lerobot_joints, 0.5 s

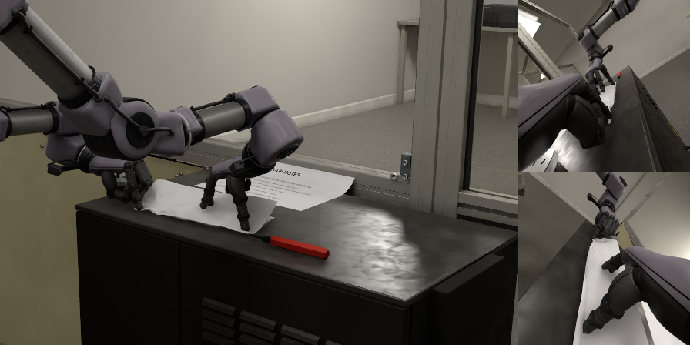R joints 37 6 57 52 -86 -84, 601 -184 25, 8 17 -98, 16 97 18, 96, tips 15 -12 123, 26 102 126, 5 106 125, -11 40 66, -27 38 60. L joints 29 -3 58 69 -76 -89, 563 13 12, 12 -56 -82, -17 80 -58, 0, tips 21 -44 80, 20 -46 124, 5 -43 74, -11 -40 66, -27 -38 60. Torso joints 574. Base. Camera -598 -1224 515, 76 60 -25, 63 -78 1
{"right_j1.pos": 37.4, "right_j2.pos": 5.9, "right_j3.pos": 56.7, "right_j4.pos": 51.7, "right_j5.pos": -85.9, "right_j6.pos": -84.4, "right_grip.pos": 100, "right_thumb_x.pos": 15.1, "right_thumb_y.pos": -12.1, "right_thumb_z.pos": 123.0, "right_index_x.pos": 25.5, "right_index_y.pos": 101.5, "right_index_z.pos": 125.7, "right_middle_x.pos": 5.0, "right_middle_y.pos": 106.0, "right_middle_z.pos": 125.5, "right_ring_x.pos": -11.3, "right_ring_y.pos": 40.0, "right_ring_z.pos": 65.7, "right_little_x.pos": -27.1, "right_little_y.pos": 37.8, "right_little_z.pos": 59.6, "left_j1.pos": 28.9, "left_j2.pos": -3.4, "left_j3.pos": 57.8, "left_j4.pos": 69.4, "left_j5.pos": -75.7, "left_j6.pos": -88.9, "left_grip.pos": 0, "left_thumb_x.pos": 20.6, "left_thumb_y.pos": -43.7, "left_thumb_z.pos": 80.4, "left_index_x.pos": 20.3, "left_index_y.pos": -46.2, "left_index_z.pos": 124.2, "left_middle_x.pos": 5.0, "left_middle_y.pos": -43.2, "left_middle_z.pos": 74.3, "left_ring_x.pos": -11.3, "left_ring_y.pos": -39.9, "left_ring_z.pos": 66.3, "left_little_x.pos": -27.1, "left_little_y.pos": -37.8, "left_little_z.pos": 59.9, "t1.pos": 573.9, "forward.pos": 0.0, "left.pos": 0.0, "turn_left.pos": 0.0}

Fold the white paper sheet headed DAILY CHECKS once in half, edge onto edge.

{"right_j1.pos": 37.4, "right_j2.pos": 5.9, "right_j3.pos": 55.9, "right_j4.pos": 51.5, "right_j5.pos": -85.6, "right_j6.pos": -85.6, "right_grip.pos": 100, "right_thumb_x.pos": 15.1, "right_thumb_y.pos": -12.1, "right_thumb_z.pos": 123.0, "right_index_x.pos": 25.7, "right_index_y.pos": 105.8, "right_index_z.pos": 124.0, "right_middle_x.pos": 5.0, "right_middle_y.pos": 106.2, "right_middle_z.pos": 124.9, "right_ring_x.pos": -11.2, "right_ring_y.pos": 40.0, "right_ring_z.pos": 65.7, "right_little_x.pos": -27.0, "right_little_y.pos": 37.4, "right_little_z.pos": 60.0, "left_j1.pos": 28.7, "left_j2.pos": -3.4, "left_j3.pos": 57.8, "left_j4.pos": 69.4, "left_j5.pos": -75.7, "left_j6.pos": -89.0, "left_grip.pos": 0, "left_thumb_x.pos": 20.5, "left_thumb_y.pos": -43.8, "left_thumb_z.pos": 80.3, "left_index_x.pos": 20.3, "left_index_y.pos": -47.2, "left_index_z.pos": 124.2, "left_middle_x.pos": 5.0, "left_middle_y.pos": -43.2, "left_middle_z.pos": 74.2, "left_ring_x.pos": -11.2, "left_ring_y.pos": -39.9, "left_ring_z.pos": 66.2, "left_little_x.pos": -26.8, "left_little_y.pos": -37.8, "left_little_z.pos": 59.8, "t1.pos": 573.7, "forward.pos": 0.0, "left.pos": -0.1, "turn_left.pos": 0.0}
